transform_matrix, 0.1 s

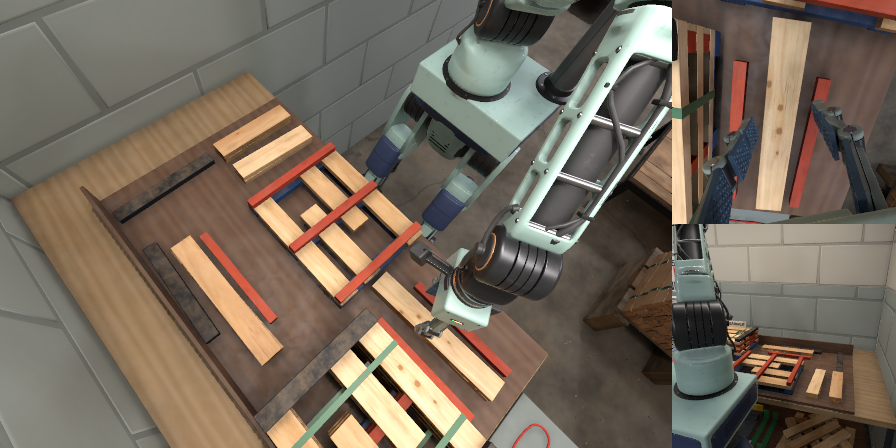R 442 264 921, -1 0 -100, -91 -42 1, 65. Base. Camera 686 197 1535, -34 -25 -91, -73 68 8
matrix: 0.417 -0.909 -0.012 0.442 -0.909 -0.417 -0.002 0.264 -0.004 0.012 -1.000 0.921; gripper: 0.065
base: 0.000 0.000 0.000

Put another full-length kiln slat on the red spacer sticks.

matrix: 0.278 -0.961 -0.012 0.443 -0.961 -0.278 0.000 0.282 -0.004 0.012 -1.000 0.918
